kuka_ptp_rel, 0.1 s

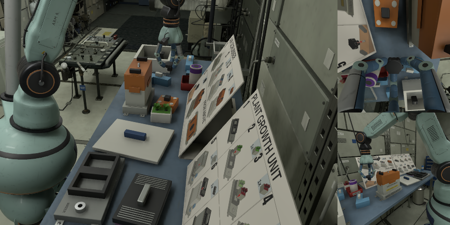R joints 2 7 99 0 62 -107, 445 -16 135, 1 0 -100, -26 96 0, 33, tips 0 -23 146, 21 12 146, -22 12 146. Torso joints 145. Base. Camera -132 -975 573, 45 74 -51, 87 -50 3

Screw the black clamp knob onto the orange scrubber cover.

PTP_REL {A1 0.53, A2 -2.64, A3 0.48, A4 0.56, A5 2.37, A6 -5.98}
GRIP(17.2)
SET_thumb({thumb_x 0.0, thumb_y 1.1, thumb_z 0.0})
SET_middle({middle_x 1.0, middle_y -1.0, middle_z 0.0})
